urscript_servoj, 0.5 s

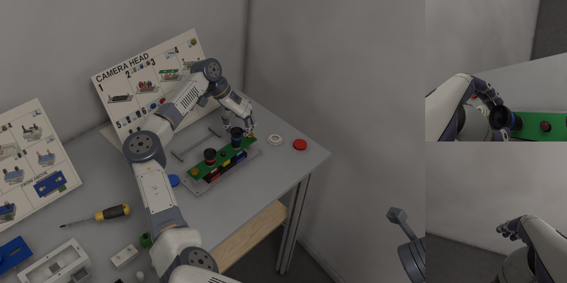R joints 117 13 -83 93 -100 95 -101, 519 43 274, 0 0 -100, 100 0 0, 96, tips 15 -12 123, 21 106 124, 4 106 125, -13 107 122, -28 104 102. L joints 60 98 -51 57 124 -89 -72, 354 712 133, 0 0 -100, -82 57 0, 33, tips 15 -22 124, 24 -70 125, 7 -70 125, -10 -43 55, -22 -42 51. Torso joints 606. Base. Camera -17 -206 1097, 21 67 -72, 95 -30 0
servoj([2.0399, 0.2279, -1.4438, 1.6304, -1.7379, 1.6667, -1.7573]) # right
rq_move(0) # right
set_thumb([0.015, -0.012, 0.123]) # right
set_index([0.021, 0.106, 0.124]) # right
set_middle([0.004, 0.106, 0.125]) # right
set_ring([-0.013, 0.107, 0.122]) # right
set_little([-0.028, 0.104, 0.102]) # right
servoj([1.0438, 1.7139, -0.8914, 0.9880, 2.1677, -1.5472, -1.2573]) # left
rq_move(167) # left
set_thumb([0.015, -0.022, 0.124]) # left
set_index([0.024, -0.070, 0.125]) # left
set_middle([0.007, -0.070, 0.125]) # left
set_ring([-0.010, -0.043, 0.055]) # left
set_little([-0.022, -0.042, 0.051]) # left
set_torso([0.606])
set_base([0.000, 0.000, 0.0000])

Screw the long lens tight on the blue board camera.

servoj([2.0402, 0.2287, -1.4433, 1.6321, -1.7376, 1.6672, -1.7563]) # right
servoj([1.0320, 1.7993, -0.9638, 1.1103, 2.2068, -1.3804, -1.0951]) # left
rq_move(154) # left
set_thumb([0.015, -0.018, 0.124]) # left
set_index([0.024, -0.073, 0.125]) # left
set_middle([0.007, -0.073, 0.125]) # left
set_ring([-0.010, -0.044, 0.055]) # left
set_little([-0.021, -0.042, 0.051]) # left
set_base([0.000, 0.000, 0.0004])
